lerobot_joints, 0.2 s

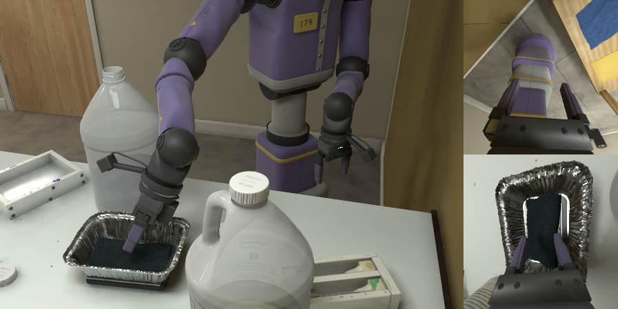R joints 43 56 -44 43 40 -67 -64, 321 -543 923, -4 -50 -87, -80 53 -27, 43. L joints 10 0 -50 90 6 -95 50, 225 -29 831, 0 0 -100, 0 -100 0, 68. Torso joints 470. Camera 922 -674 1428, -76 41 -50, 48 88 -2
{"right_j1.pos": 42.7, "right_j2.pos": 56.4, "right_j3.pos": -43.6, "right_j4.pos": 42.7, "right_j5.pos": 39.7, "right_j6.pos": -67.2, "right_j7.pos": -63.5, "right_grip.pos": 63, "left_j1.pos": 9.7, "left_j2.pos": 0.1, "left_j3.pos": -49.8, "left_j4.pos": 90.5, "left_j5.pos": 5.7, "left_j6.pos": -95.1, "left_j7.pos": 50.1, "left_grip.pos": 100, "t1.pos": 469.7}

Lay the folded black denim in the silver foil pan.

{"right_j1.pos": 42.0, "right_j2.pos": 63.1, "right_j3.pos": -43.7, "right_j4.pos": 54.3, "right_j5.pos": 42.8, "right_j6.pos": -73.9, "right_j7.pos": -60.9, "right_grip.pos": 71, "left_j1.pos": 9.7, "left_j2.pos": 0.1, "left_j3.pos": -49.8, "left_j4.pos": 90.6, "left_j5.pos": 5.7, "left_j6.pos": -95.2, "left_j7.pos": 50.1, "left_grip.pos": 100, "t1.pos": 469.6}
